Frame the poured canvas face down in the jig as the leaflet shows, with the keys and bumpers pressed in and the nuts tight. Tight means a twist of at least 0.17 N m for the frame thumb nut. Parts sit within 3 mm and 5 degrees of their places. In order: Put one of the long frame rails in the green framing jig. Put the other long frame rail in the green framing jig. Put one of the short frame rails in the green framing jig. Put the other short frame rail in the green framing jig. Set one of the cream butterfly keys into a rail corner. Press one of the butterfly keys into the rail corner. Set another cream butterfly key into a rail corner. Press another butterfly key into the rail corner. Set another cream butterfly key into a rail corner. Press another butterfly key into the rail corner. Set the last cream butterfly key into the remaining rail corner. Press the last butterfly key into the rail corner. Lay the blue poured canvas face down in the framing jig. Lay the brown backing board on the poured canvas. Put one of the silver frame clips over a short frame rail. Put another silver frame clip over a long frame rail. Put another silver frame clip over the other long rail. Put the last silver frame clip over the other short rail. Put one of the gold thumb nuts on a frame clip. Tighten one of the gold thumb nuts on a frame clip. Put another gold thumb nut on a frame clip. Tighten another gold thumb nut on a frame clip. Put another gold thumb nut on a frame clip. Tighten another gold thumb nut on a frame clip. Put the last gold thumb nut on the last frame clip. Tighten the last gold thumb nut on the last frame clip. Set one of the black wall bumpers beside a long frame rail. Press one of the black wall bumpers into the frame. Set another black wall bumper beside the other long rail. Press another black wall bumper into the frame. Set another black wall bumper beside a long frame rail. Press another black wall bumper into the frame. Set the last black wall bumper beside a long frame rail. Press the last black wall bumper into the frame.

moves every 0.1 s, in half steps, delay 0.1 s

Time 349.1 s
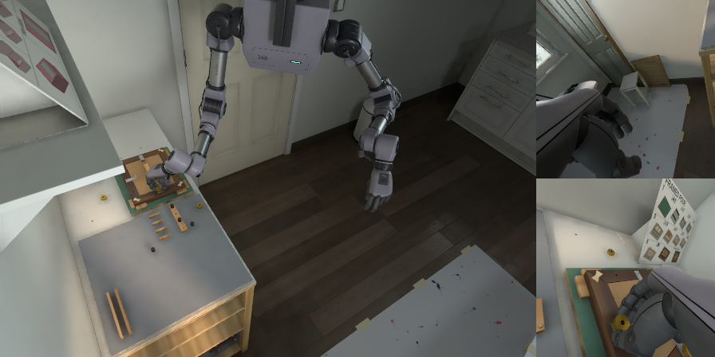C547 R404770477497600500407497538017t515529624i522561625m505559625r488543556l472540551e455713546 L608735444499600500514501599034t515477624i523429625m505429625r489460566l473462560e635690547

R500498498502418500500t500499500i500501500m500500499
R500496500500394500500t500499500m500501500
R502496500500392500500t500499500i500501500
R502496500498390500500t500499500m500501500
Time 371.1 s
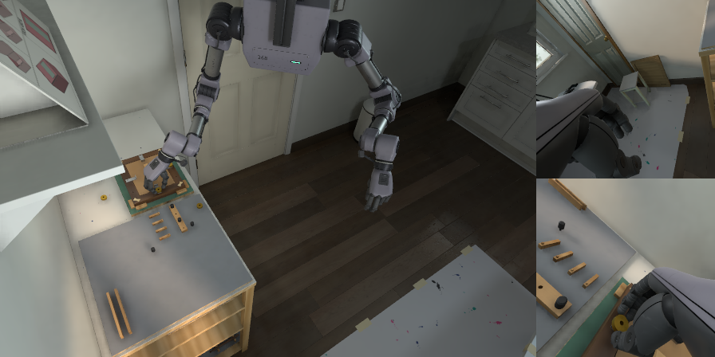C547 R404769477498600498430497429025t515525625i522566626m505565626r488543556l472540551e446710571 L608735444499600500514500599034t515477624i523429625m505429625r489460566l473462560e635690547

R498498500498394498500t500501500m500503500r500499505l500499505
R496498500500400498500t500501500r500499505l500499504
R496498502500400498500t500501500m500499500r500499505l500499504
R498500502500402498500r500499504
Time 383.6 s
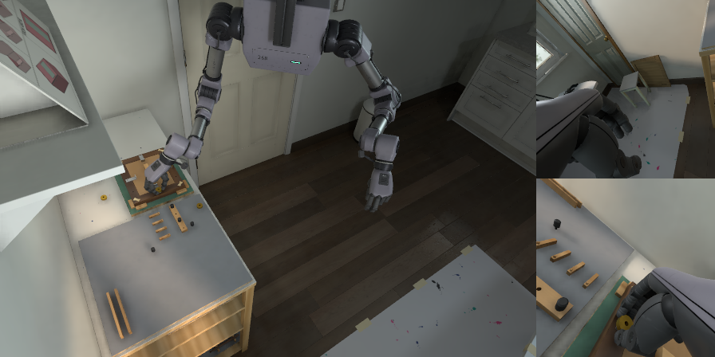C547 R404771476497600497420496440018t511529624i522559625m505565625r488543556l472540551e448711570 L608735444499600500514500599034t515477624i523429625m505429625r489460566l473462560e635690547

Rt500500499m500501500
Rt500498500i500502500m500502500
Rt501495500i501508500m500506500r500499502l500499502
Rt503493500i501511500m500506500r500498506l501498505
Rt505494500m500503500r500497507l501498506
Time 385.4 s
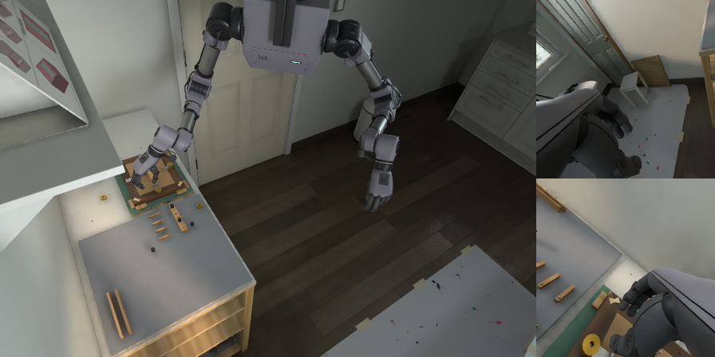C547 R392761476497600497419496442035t515522624i523572625m505572625r489540566l473538559e437707571 L608735444499600500514500599034t515477624i523429625m505429625r489460566l473462560e635690547

R401500498500504500500
R401498498500506500500
R400500500
R400504500500504502500
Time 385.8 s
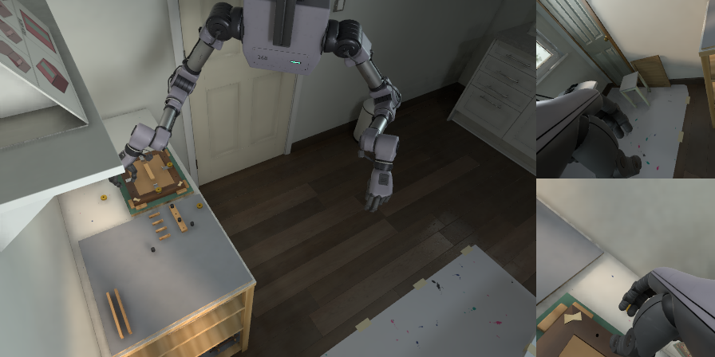C547 R370761476498600498417497444035t515522624i523572625m505572625r489540566l473538559e421700568 L608735444499600500514500599034t515477624i523429625m505429625r489460566l473462560e635690547

R407518499500504502500
R419532498500504502500
R440536498
R462530500500502500500
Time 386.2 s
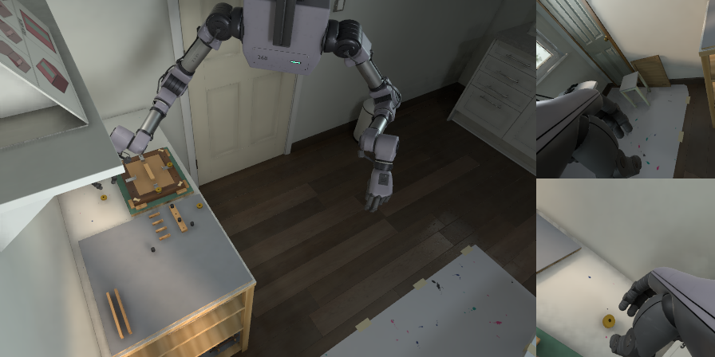C547 R351765476498600498415497447035t515522624i523572625m505572625r489540566l473538559e414697559 L608735444499600500514500599034t515477624i523429625m505429625r489460566l473462560e635690547

R480520500
hold
hold
hold
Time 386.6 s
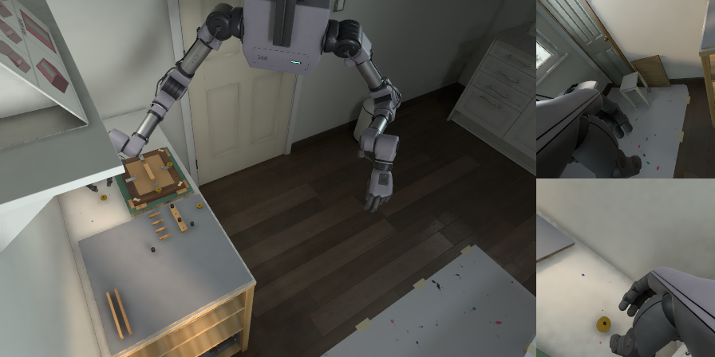C547 R347769476498600498415497447035t515522624i523572625m505572625r489540566l473538559e414697554 L608735444499600500514500599034t515477624i523429625m505429625r489460566l473462560e635690547

R500510496498500502500
R499520490
R499534486
R496540482
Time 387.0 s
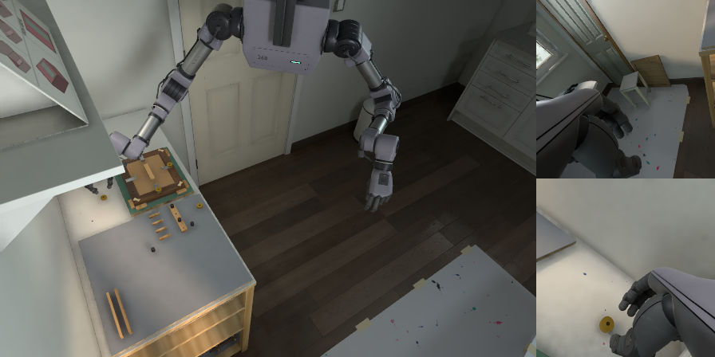C547 R347772474497600498415496447035t515522624i523572625m505572625r489540566l473538559e415698551 L608735444499600500514500599034t515477624i523429625m505429625r489460566l473462560e635690547

R499542486500500502500
R501538492
R502528496
R500512498
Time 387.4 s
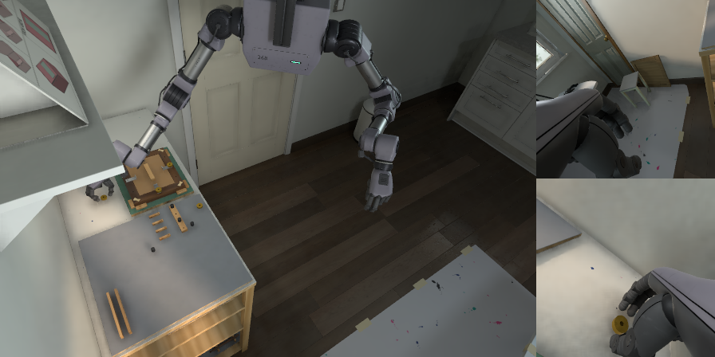C547 R347780472497600498415496447035t515522624i523572625m505572625r489540566l473538559e419699541 L608735444499600500514500599034t515477624i523429625m505429625r489460566l473462560e635690547

R500504500
hold
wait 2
Rt500503500i500497500m500496500
Rt500504500i500495500m500495500
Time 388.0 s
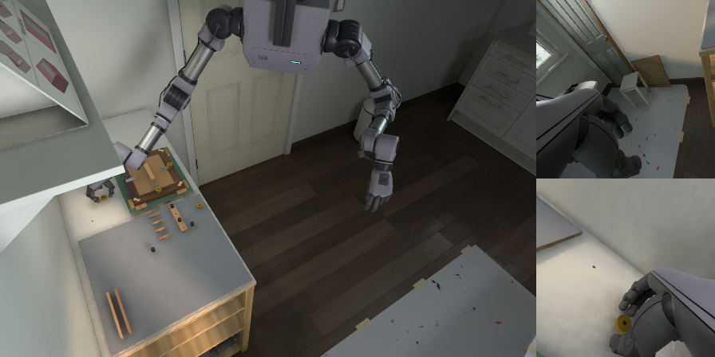C547 R347781472496600498415496447034t515522624i523572625m505572625r489540566l473538559e420699539 L608735444499600500514500599034t515477624i523429625m505429625r489460566l473462560e635690547

Ri500495500m500495500
Rt500504500i500495500m500495500
Rt500504500i500495500m500495500
Rt500504500i500495500m500495500
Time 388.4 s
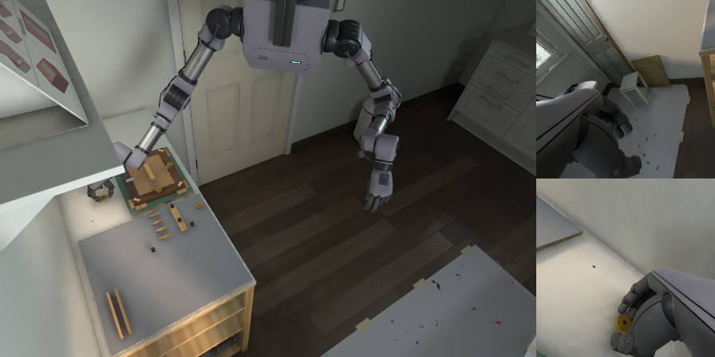C547 R347781472497600498415496447025t515525624i522565625m505565626r489540566l473538559e420699539 L608735444499600500514500599034t515477624i523429625m505429625r489460566l473462560e635690547

Rt500505500i500495500m500494500
Rt500505500i499495500m500494500
Rt500501500i499494500m500500499
Rt500505498i500498499m500498498
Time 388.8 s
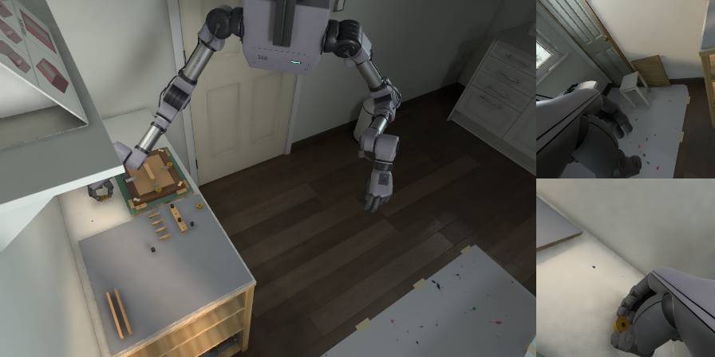C547 R347781472497600498415496447019t515526625i522560626m505560626r489540566l473538559e420699539 L607735444499600500514500599034t515477624i523429625m505429625r489460566l473462560e635690547

Rt501510498i500497499m500496498r500501498l500500499
Rt501514497i500496498m500493498r500500497l500500497
Rt501514497i500495498r500500497
Ri500494498m500493498r500500497l500500498
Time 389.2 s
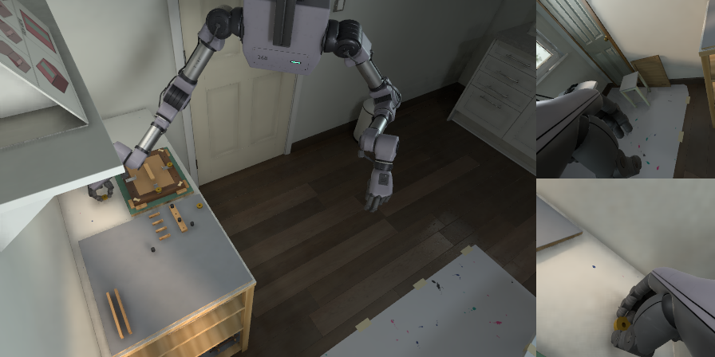C547 R347781472497600498415496447017t515528625i522559625m505560626r489540564l473538557e420699539 L608735444499600500514500599034t515477624i523429625m505429625r489460566l473462560e635690547

R500500500r500500497l500500498
R500494500m500493497r500500497l500500498
R498480500t501512497i500495498m500494497r500500497l500500498
R498462500t501510498i500496499m500495498r500501497l500501498
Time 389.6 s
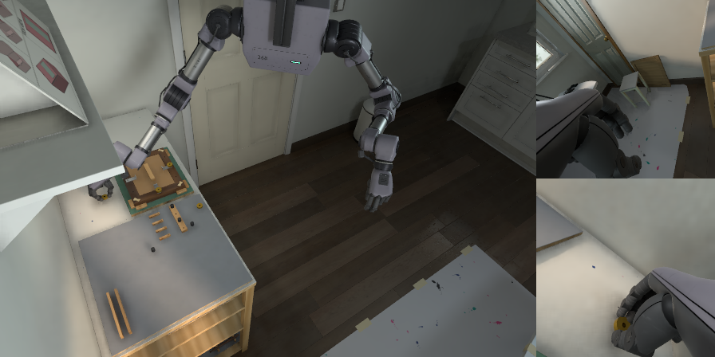C547 R347780472496600498415496447017t515528625i522559625m505560626r489540560l473538555e420699540 L608735444499600500514500599034t515477624i523429625m505429625r489460566l473462560e635690547

R498444500l500501498
R500432500r500501498l500501498
R502438498t501511497m500494497r500501499l500501498
R500454500t501512497i500495498m500493497r500501499
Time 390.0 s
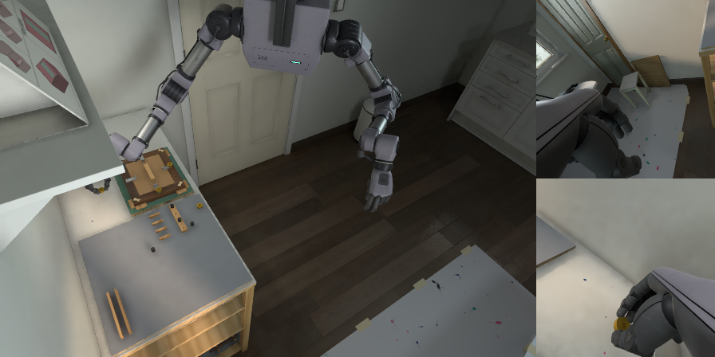C547 R347768472496600498415495447017t515528625i522559626m505560626r488541557l473539552e416698549 L608735444499600500514500599034t515477624i523429625m505429625r489460566l473462560e635690547

R500472502t501514496i500494498r500501499l500501499
Rt501512497i500495498r500501499
Rt501510498i500496499m500494498
hold
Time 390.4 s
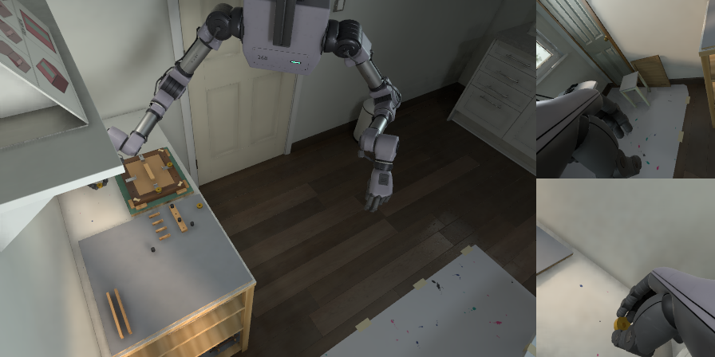C547 R347763472496600498415496447017t515528625i522559625m505560626r488543556l472540551e413696553 L608735444499600500514500599034t515477624i523429625m505429625r489460566l473462560e635690547

hold
R508494501500490500500
R519490506500478500500
R532490515500466500500
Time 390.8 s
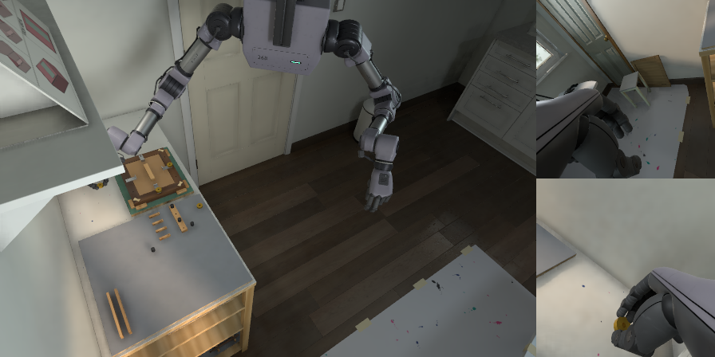C547 R348762472496600498418496443017t515528625i522559625m505560626r488543556l472540551e413696554 L608735444499600500514500599034t515477624i523429625m505429625r489460566l473462560e635690547

R544492520500454500500
R552494521500446498500
R552498519500446498500t501512497
R554498519500444498500t502513496i500495498m500493497
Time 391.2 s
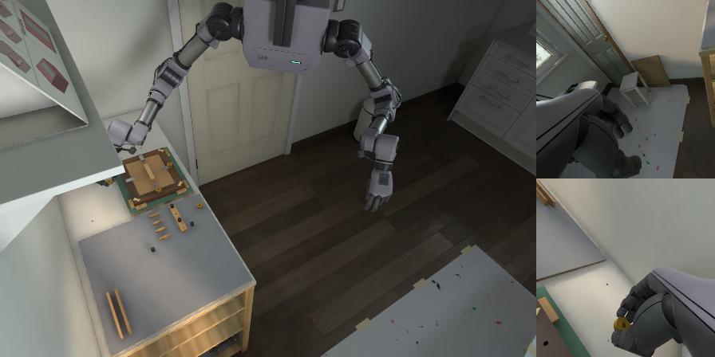C547 R358761476497600497442496419017t515528625i522559625m505560626r488543556l472540551e408691566 L608735444499600500514500599034t515477624i523429625m505429625r489460566l473462560e635690547

R554498521500444498500
R552498521500444498500i500494498
R552500521500444498500t501513497
R551502523500444498500
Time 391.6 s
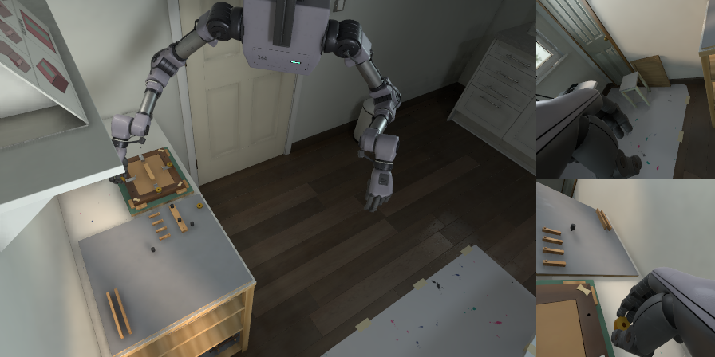C547 R369761480498600496480496402016t515528624i522559625m505560626r488543556l472540551e403684575 L608735444499600500514500599034t515477624i523429625m505429625r489460566l473462560e635690547

R547504523500450498500
R536506518500460498500
R525508512500472498500
R513506505500486498500
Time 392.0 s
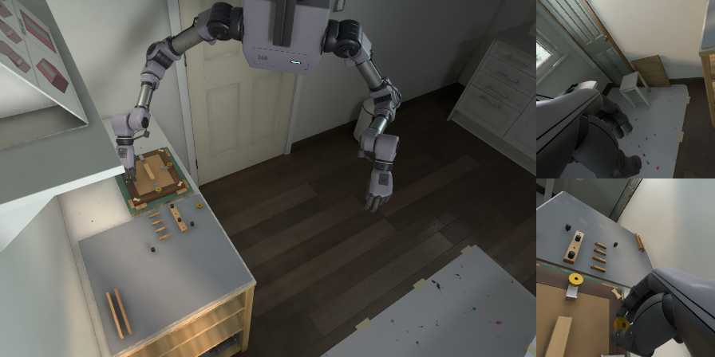C547 R378762485500600496513496401016t515528625i522559625m505560626r488543556l472540551e399677578 L608735444499600500514500599034t515477624i523429625m505429625r489460566l473462560e635690547

Rt501511497i500495499
Rt500509498i500496499m500494498
hold
B499500500
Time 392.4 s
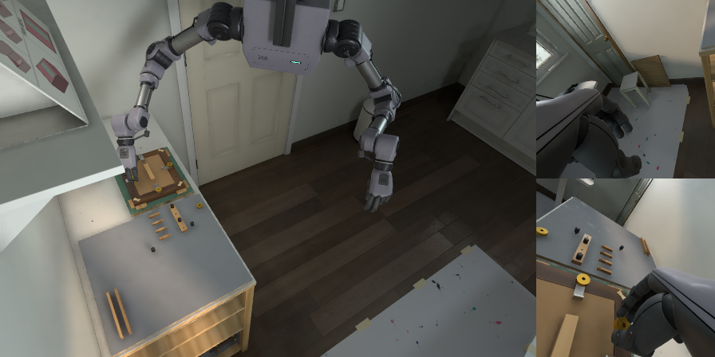C547 R379762485501600496517496401017t515528625i522559626m505560626r488543556l472540551e398677578 L608735444499600500514500599034t515477624i523429625m505429625r489460566l473462560e635690547

Rm500494497 B492494500
B481484500
B471475500
B467472500
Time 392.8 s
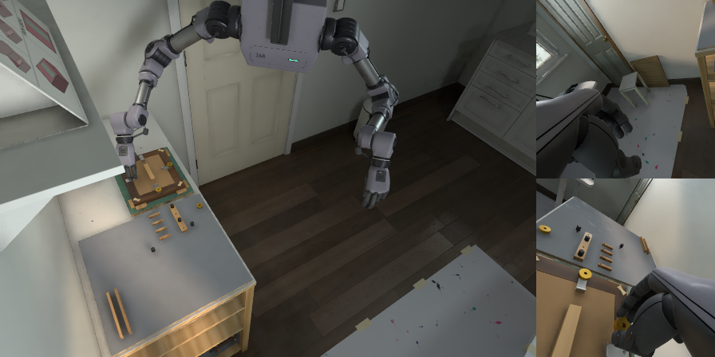C547 R376763490501600496517496401017t515528625i521559625m505560626r488543556l472540551e396677581 L604734450499600500514500599034t515477624i523429625m505429625r489460566l473462560e633690551

B471476500
B482485500
hold
hold
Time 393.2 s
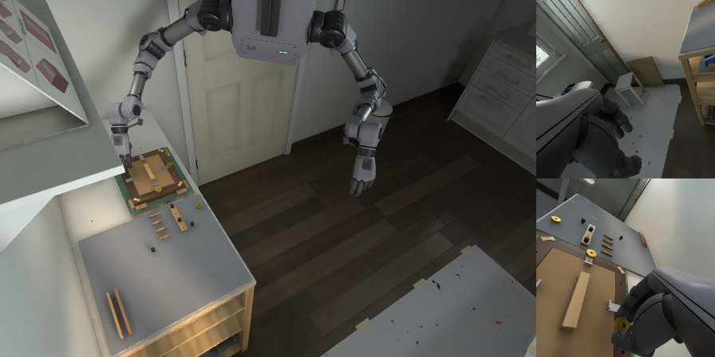C547 R368762503501600496516496401017t515528625i521559625m505560626r488543556l472540551e387677595 L596735462499600500514500599034t515477624i523429625m505429625r489460566l473462560e624690564

hold
hold
hold
hold
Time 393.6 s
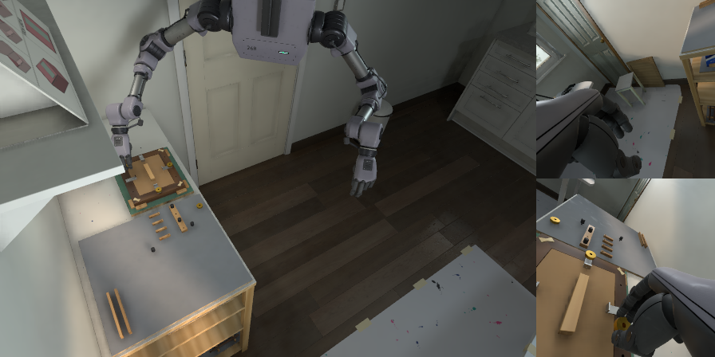C547 R369762502501600496517496401017t515528625i521559625m505560626r488543556l472540551e388677594 L597735461499600500514500599034t515477624i523429625m505429625r489460566l473462560e624690564

hold
hold
R499494492500490500500
R498492484500480502500
R495492474502466504500t502511498
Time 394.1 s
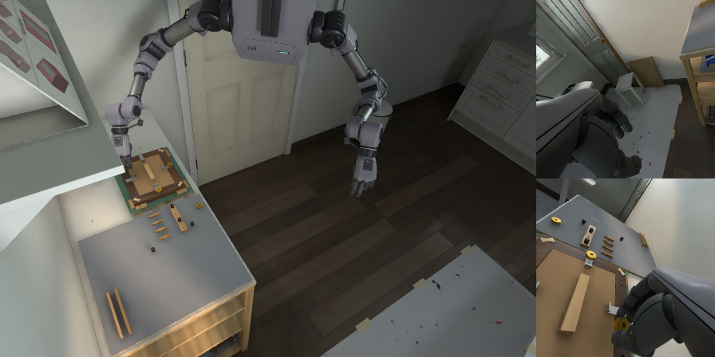C547 R369762501501600496519496402017t515528625i521559625m505560626r488543556l472540551e387676594 L597735461499600500514500599034t515477624i523429625m505429625r489460566l473462560e624690564

R497500468503454506500
R500512462500448504500
R500524462500448504500t501512497
R503526468500458504500t501513496i500495498m500493497
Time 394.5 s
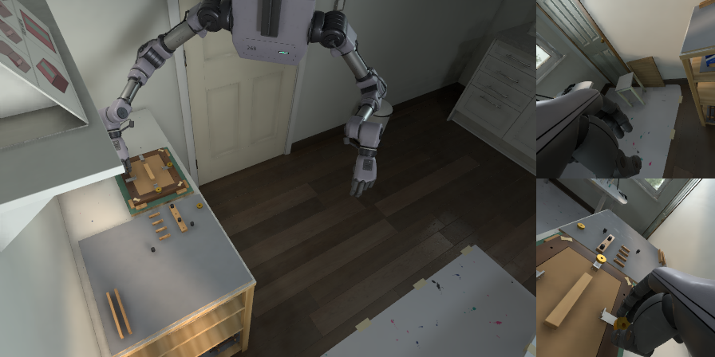C547 R368763495499600497548498412017t515528625i522559625m505560626r488543556l472540551e389682582 L597735461499600500514500599034t515477624i523429625m505429625r489460566l473462560e624690564

R502520480500472504500
R501512492502486502500
Rt500511497i500496499
Rt500509498m500494498
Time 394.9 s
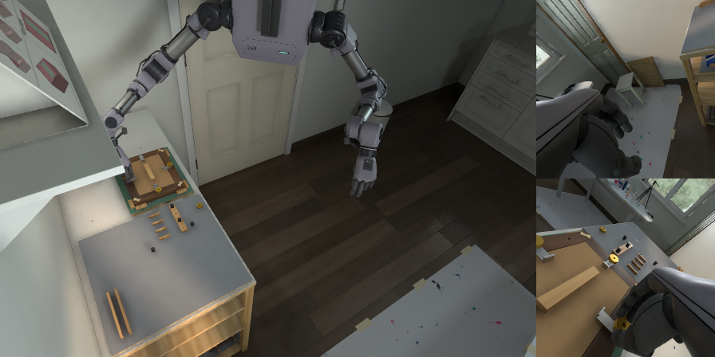C547 R368767490498600496567499425016t516528624i522559625m505560626r488543556l472540551e394688569 L597735461499600500514500599034t515477624i523429625m505429625r489460566l473462560e624690564

hold
hold
R500502500500500502500
R500506500
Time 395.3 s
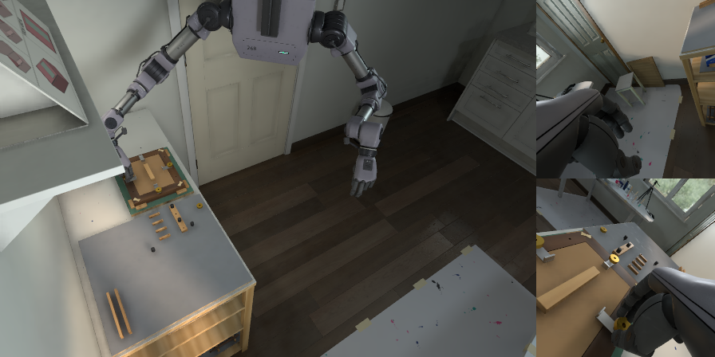C547 R369767490498600497567499426017t515528625i522559625m505560626r488543556l472540551e394688569 L597735461499600500514500599034t515477624i523429625m505429625r489460566l473462560e624690564

R502506500500502502500
hold
R500504500
hold
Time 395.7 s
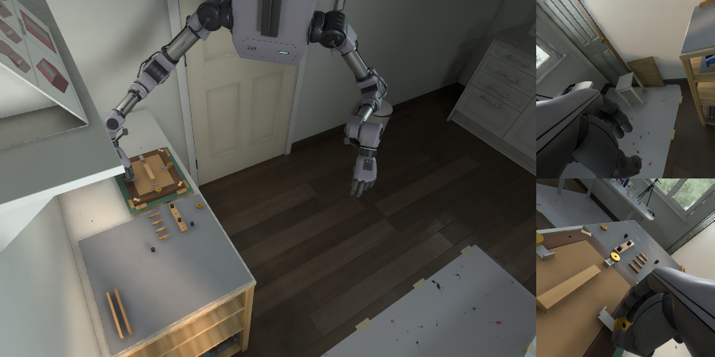C547 R369768490496600497566500425017t515528625i522559625m505560626r488543556l472540551e394689569 L597735461499600500514500599034t515477624i523429625m505429625r489460566l473462560e624690564

R500504500
hold
hold
hold
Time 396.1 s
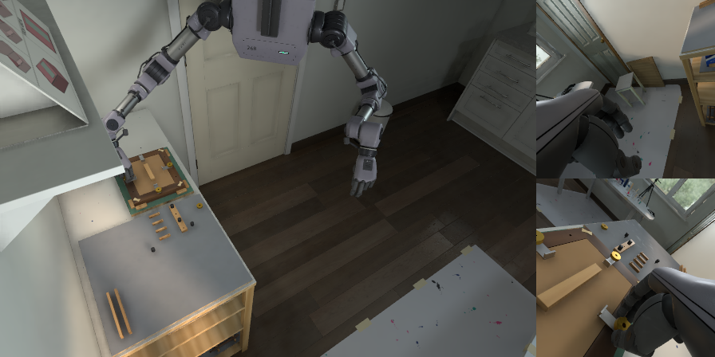C547 R369769490496600497566500425017t515528625i521559625m505560626r488543556l472540551e395689569 L597735461499600500514500599034t515477624i523429625m505429625r489460566l473462560e624690564

R500494500
R502488500
R500490500
R500496500
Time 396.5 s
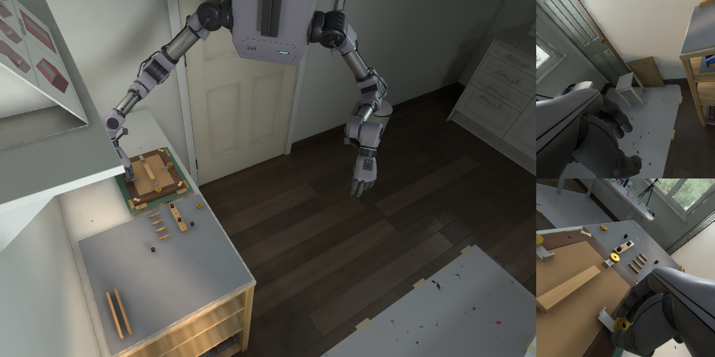C547 R369767490496600497567500425017t515528625i521559625m505560626r488543556l472540551e394689570 L597735461499600500514500599034t515477624i523429625m505429625r489460566l473462560e624690564

hold
hold
R500504502498498500500
R500506502496498502500
R502506500
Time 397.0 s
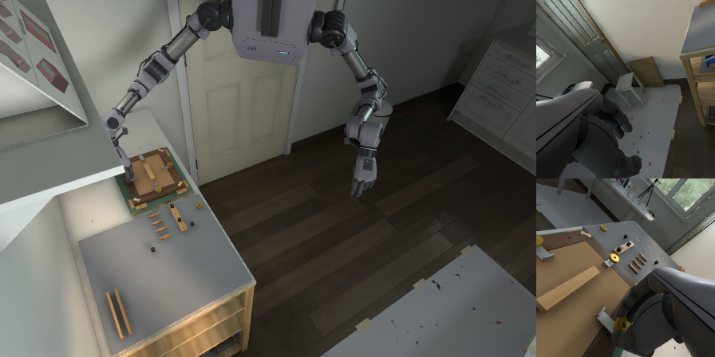C547 R369767490496600496567500426017t515528625i521559625m505560626r488543556l472540551e394689570 L597735461499600500514500599034t515477624i523429625m505429625r489460566l473462560e624690564

R500506500
hold
R500502500
R500504500
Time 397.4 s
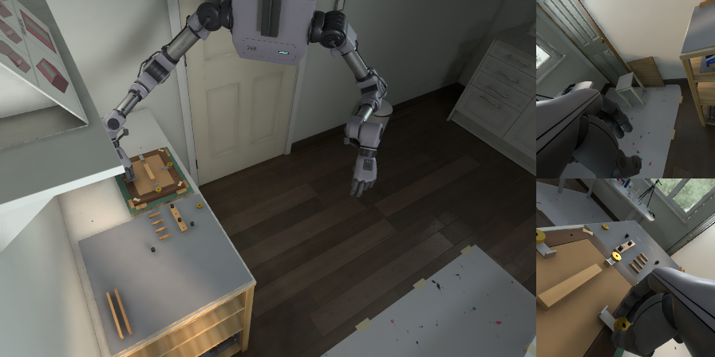C547 R369768490495600495567500426017t515528625i521559625m505560626r488543556l472540551e394689570 L597735461499600500514500599034t515477624i523429625m505429625r489460566l473462560e624690564

R500504500
R500502500
hold
hold
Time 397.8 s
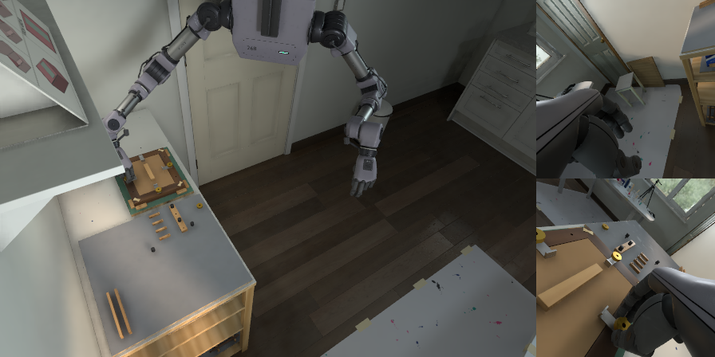C547 R369769490495600495567500426017t515528625i521559625m505560626r488543556l472540551e395689570 L597735461499600500514500599034t515477624i523429625m505429625r489460566l473462560e624690564

R494500501501544492500
R490502499502588484500
R492502501501598488500
R494502503500586496500t500510497m500492496
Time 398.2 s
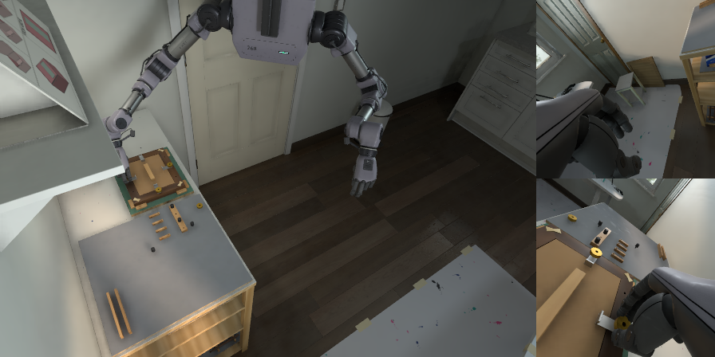C547 R368769490501600498532497405016t515529624i522560626m505561626r488543556l472540551e395689576 L597735461499600500514500599034t515477624i523429625m505429625r489460566l473462560e624690564

R496502502498580500500t499512497i500494498m500491496
R498502502498578502500t499511497
R498500500500580502500
R498500500500586502500
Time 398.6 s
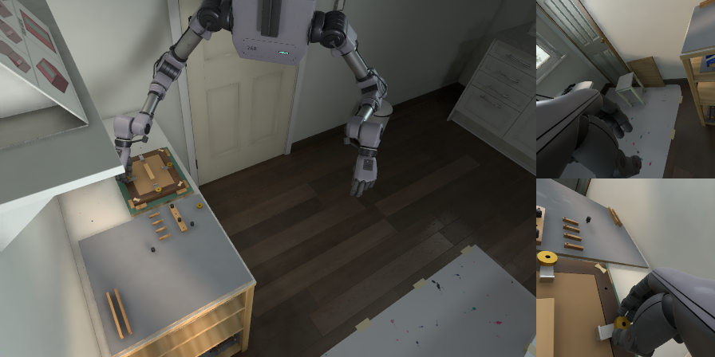C547 R368769489501600496473497404016t515530624i522560625m505561626r488543556l472540551e403695585 L597735461499600500514500599034t515477624i523429625m505429625r489460566l473462560e624690564

R498502502500594502500
R498502502500602502500
R498502502502610502500
R498502502502612502500
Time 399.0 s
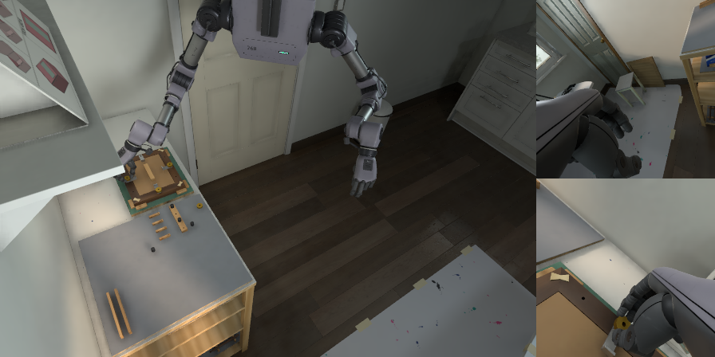C547 R368769489498600497417497444016t515529624i522560625m505561626r488543556l472540551e417704581 L597735461499600500514500599034t515477624i523429625m505429625r489460566l473462560e624690564

R498502502502612502500
R500502502502610502500
R500502502504612500500t500510498i500495499m500492497
R502500502504576500500t500506499i500497499m500495498
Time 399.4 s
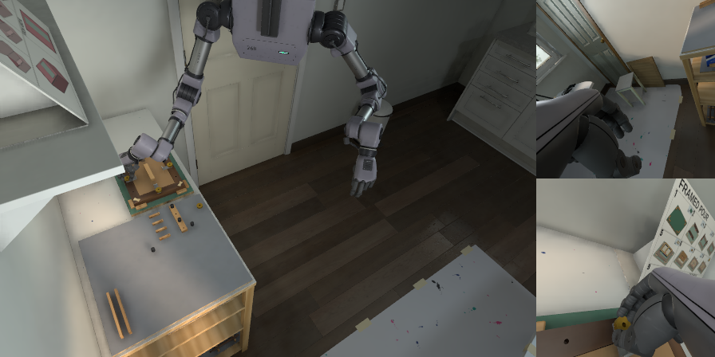C547 R368769489496600499401496514016t515529624i522559625m505561626r488543556l472540551e427708561 L597735461499600500514501599034t515477624i523429625m505429625r489460566l473462560e624690564

R502498502502490500500t500501500i500499500m500499500
R502500504502420500500t501500500i500501500m500501500
R502500504502394500500i500501500
R500498502500390500500t499500500i500501500m500501500
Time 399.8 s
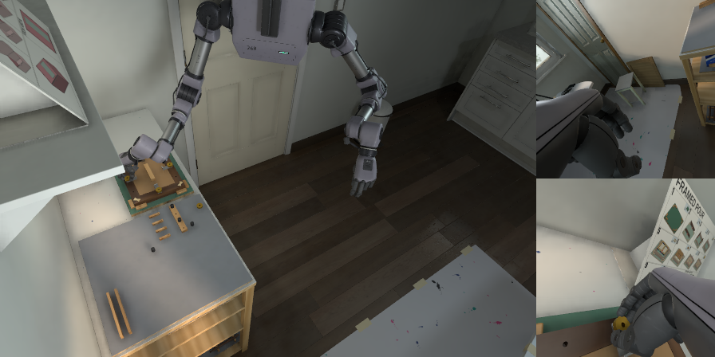C547 R368769489496600500400496509019t516527625i522561626m505562626r488543556l472540551e427708559 L597735461499600500514500599034t515477624i523429625m505429625r489460566l473462560e624690564

R500498504498388500500t499499500i500501500m500501500
R500498504498390498500t499496499i500504499m500504499
R500498502498388498500t500495499i501508499m500507499r500498504l500499503
R500498500498394498500t500497500i501508499r500497506l501498505
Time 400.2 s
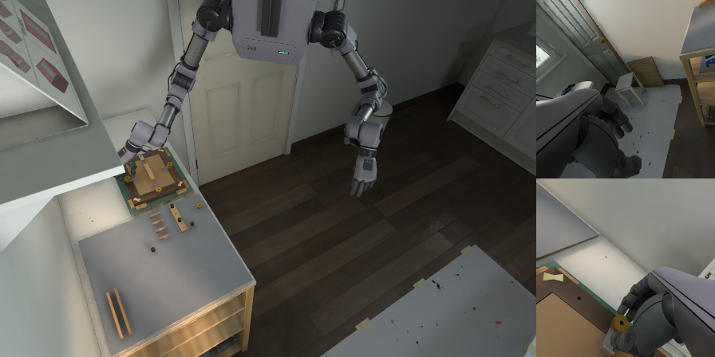C547 R368769490498600498425497434025t515524624i522564625m505565626r488543556l472540551e418705580 L597735461499600500514500599034t515477624i523429625m505429625r489460566l473462560e625690564

R500496500498406498500t500501500i500504500m500503500r500497507l501498506
R498496498498416498500r500499506l500499505
R500498500498418498500i500498500
R500498498498420498500l500500502
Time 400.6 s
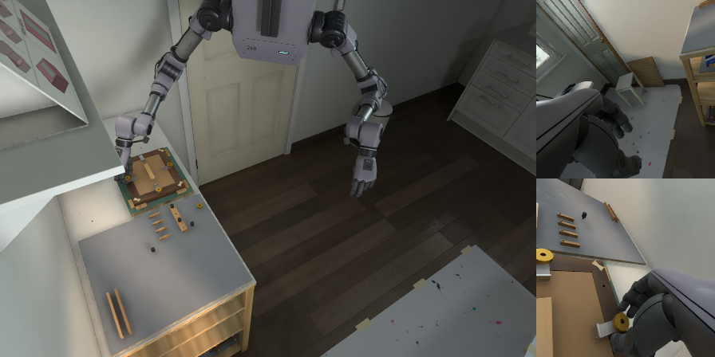C547 R368769490500600497483497401030t515524624i523570625m505569625r489539564l473538558e404696586 L597735461499600500514500599034t515477624i523429625m505429625r489460566l473462560e625690564

R498498498498420498500i500501500r500500501
R498498498500416498500t500503500i500498500m500496500
R498498498500406498500t500504500i500497500m500495500
R499496494498416498500t500504500m500495500
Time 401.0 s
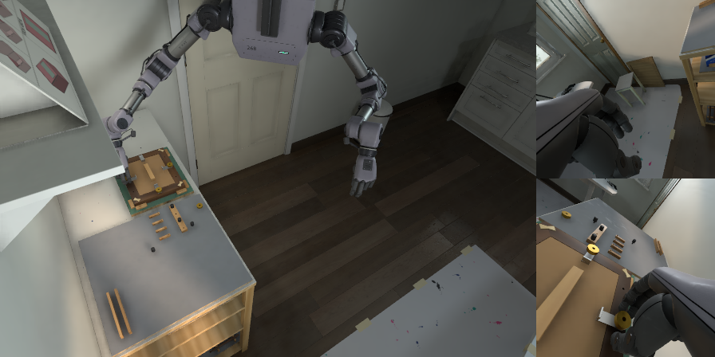C547 R368770491501600498543498410027t515526624i522569625m505567625r489540566l473538559e395689577 L597735461499600500514500599034t515477624i523429625m505429625r489460566l473462560e624690564

R501494494498456496500t500504500i500501500m500500499
R502498500500488498500t500504500m500502500
Rt500501500i500500501m500499500
Rt501504499i500496500m500495500r500501499l500500499
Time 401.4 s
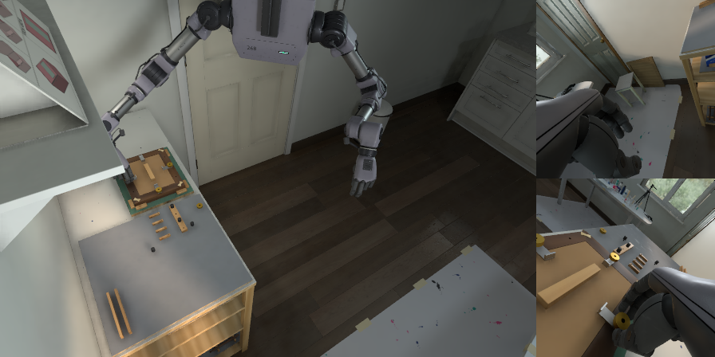C547 R368769490503600498567496426022t515530624i522569625m505566625r489540566l473538559e395689564 L597735461499600500514500599034t515477624i523429625m505429625r489460566l473462560e624690564

Rt501508498i500494499m500493499r500500497l500500497
R500500500500504500500t501510497i500495498m500494498r500500497
R502500500500536500500t501511497i500495499m500493498r500500497l500500498
R504500502500572502500r500500497l500500498
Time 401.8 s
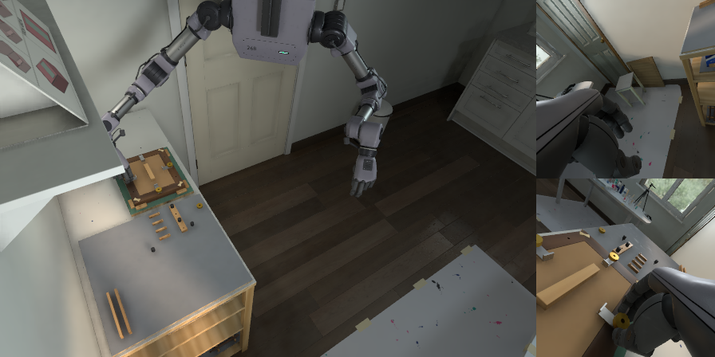C547 R368769490503600498563497423018t515531624i522565625m505563625r489540563l473538557e395689564 L597735461499600500514500599034t515477624i523429625m505429625r489460566l473462560e624690564

R506500503500586500500t501509498m500495498r500500497l500500498
R506500501498584500500t502510497m500494497r500500497l500500498
R504500500498580500500r500501497l500501498
R504500500498580500500l500501498
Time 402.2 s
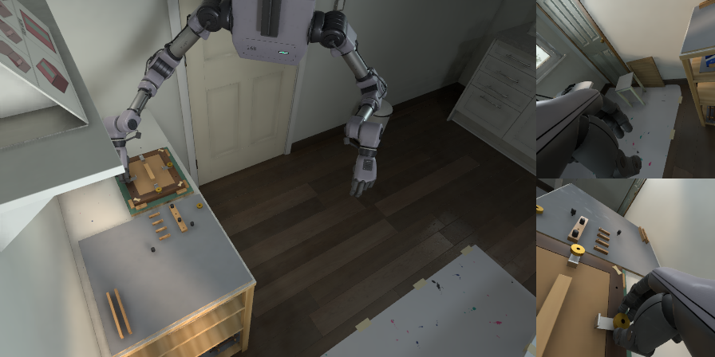C547 R368769490501600498508498400017t514531624i522565625m505562625r489540559l473538554e397691581 L597735461499600500514500599034t515477624i523429625m505429625r489460566l473462560e625690564

R504500498498582500500r500501498l500501498
R504500496498584502500
R504500496498592502500
R504500498498602502500m500494498r500502499l500501499
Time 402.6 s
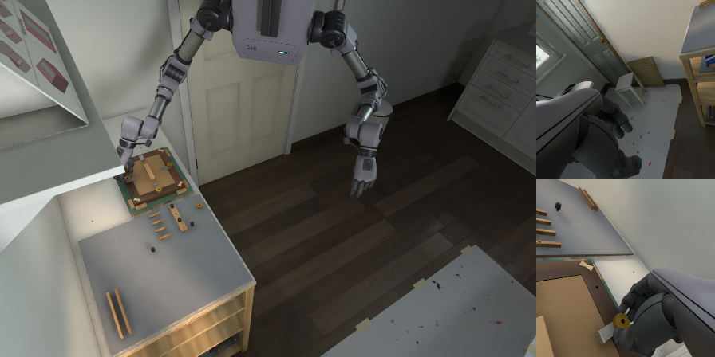C547 R368769490499600497449497414017t514531624i522565625m505562625r488541557l473539552e409699586 L597735461499600500514500599034t515477624i523429625m505429625r489460566l473462560e624690564

R502500496500608502500
R500500496500610502500
R500500496500610502500
R500500496502610502500
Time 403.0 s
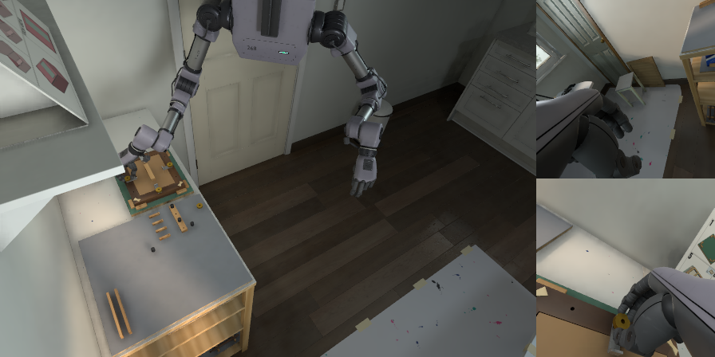C547 R369770490497600498403497477017t514531624i522564625m505562625r488543556l472540551e423707575 L597735461499600500514500599034t515477624i523429625m505429625r489460566l473462560e624690564

R498500496502610502500
R498500496502596502500t502508498i500497499m500496498
R500498498502520502500t501503500i500499500m500499500
R500496500502436500500t501500500i500501500m500501500
